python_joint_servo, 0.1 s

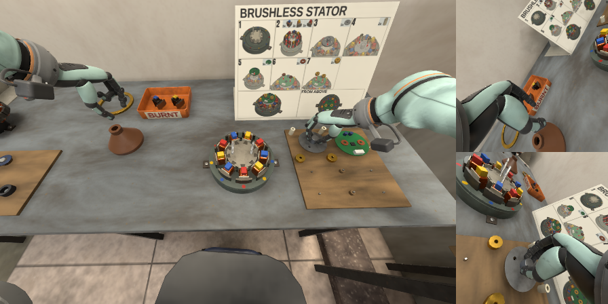R joints 64 86 -43 122 108 -63 21, 496 -222 884, 0 0 -100, 66 76 0, 12, tips 13 27 104, 20 50 105, 5 52 105. L joints 120 106 -85 131 112 -74 61, 466 272 1001, 0 0 -100, -96 26 0, 16, tips 13 -19 104, 13 -59 105, 6 -36 62. Torso joints 138. Base. Head 3 41. Camera 215 5 1231, 54 4 -84, 6 -100 -2
right.servo_j([1.112, 1.509, -0.743, 2.129, 1.879, -1.098, 0.360])
right.gripper.move(0.012)
right.move_thumb(0.013, 0.027, 0.104)
right.move_index(0.020, 0.050, 0.105)
right.move_middle(0.005, 0.052, 0.105)
left.servo_j([2.094, 1.853, -1.483, 2.294, 1.955, -1.283, 1.065])
left.gripper.move(0.016)
left.move_thumb(0.013, -0.019, 0.104)
left.move_index(0.013, -0.059, 0.105)
left.move_middle(0.006, -0.036, 0.062)
torso.move(0.138)
base.move(0.000, 0.000, 0.000)
head.move(0.059, 0.721)

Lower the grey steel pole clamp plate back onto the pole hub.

right.servo_j([1.195, 1.506, -0.753, 2.173, 1.862, -1.163, 0.537])
right.gripper.move(0.000)
right.move_thumb(0.014, 0.042, 0.099)
right.move_index(0.018, 0.044, 0.102)
right.move_middle(0.005, 0.046, 0.103)
left.servo_j([2.094, 1.854, -1.483, 2.294, 1.955, -1.282, 1.064])
left.move_thumb(0.014, -0.019, 0.104)
left.move_middle(0.005, -0.037, 0.062)
head.move(0.059, 0.722)
